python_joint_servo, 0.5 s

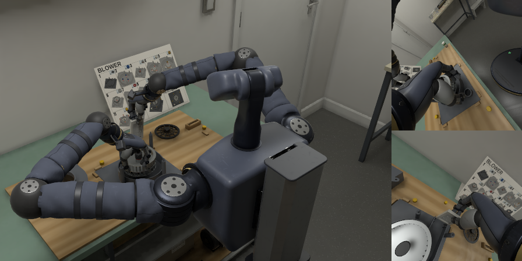R joints 113 17 -116 86 79 -54 74, 635 -9 176, -1 8 -100, 100 8 0, 4, tips 15 39 124, 23 58 125, 6 58 125, -10 43 56, -22 42 51. L joints 101 61 -93 122 118 -62 -36, 394 142 184, 0 1 -100, 4 100 1, 40, tips 15 -19 124, 24 -74 125, 6 -75 125, -10 -41 66, -22 -39 60. Torso joints 631. Base. Camera -538 649 1050, 64 -52 -57, -62 -79 2
right.servo_j([1.967, 0.288, -2.022, 1.495, 1.377, -0.936, 1.294])
right.gripper.move(0.004)
right.move_thumb(0.015, 0.039, 0.124)
right.move_index(0.023, 0.058, 0.125)
right.move_middle(0.006, 0.058, 0.125)
right.move_ring(-0.010, 0.043, 0.056)
right.move_little(-0.022, 0.042, 0.051)
left.servo_j([1.757, 1.068, -1.621, 2.127, 2.067, -1.083, -0.630])
left.gripper.move(0.040)
left.move_thumb(0.015, -0.019, 0.124)
left.move_index(0.024, -0.074, 0.125)
left.move_middle(0.006, -0.075, 0.125)
left.move_ring(-0.010, -0.041, 0.066)
left.move_little(-0.022, -0.039, 0.060)
torso.move(0.631)
base.move(0.000, 0.000, 0.000)

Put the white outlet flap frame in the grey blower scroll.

right.servo_j([1.941, 0.276, -2.040, 1.494, 1.341, -0.914, 1.329])
right.gripper.move(0.000)
right.move_thumb(0.016, 0.048, 0.121)
right.move_index(0.023, 0.054, 0.124)
right.move_middle(0.006, 0.054, 0.124)
right.move_ring(-0.010, 0.043, 0.055)
right.move_little(-0.021, 0.041, 0.052)
left.servo_j([1.757, 1.068, -1.620, 2.126, 2.068, -1.083, -0.631])
left.move_ring(-0.010, -0.041, 0.065)
left.move_little(-0.021, -0.039, 0.060)
